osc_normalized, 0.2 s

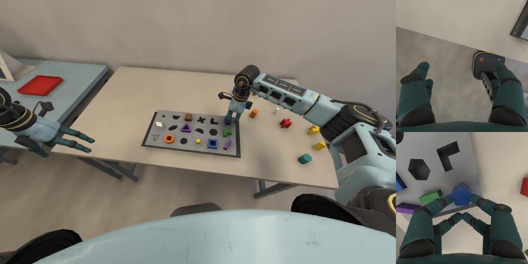R 506 -228 62, 0 0 -100, 84 -54 0, 25, tips 18 -21 131, 19 21 131, -19 7 126, -19 -7 126. L 378 399 164, 0 0 -100, 0 -100 0, 112, tips 19 66 131, 19 -66 131, -19 -66 131, -19 66 131. Base. Camera 123 -8 561, 55 -7 -83, -13 -99 0

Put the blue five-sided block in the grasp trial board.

[-0.001, -0.004, -0.021, 0.000, 0.016, -0.014, 0.81, 0.000, 0.000, 0.000, 0.000, 0.000, 0.000, 0.000, 0.000, 0.000, 0.000, 0.000, 0.000, 0.000, 0.000, 0.000, 0.000, 0.000, 0.000, -1.00, 0.000, 0.000, 0.000, 0.000, 0.000, 0.000, 0.000, 0.000, 0.000, 0.000, 0.000, 0.000, 0.000, 0.000, 0.000]
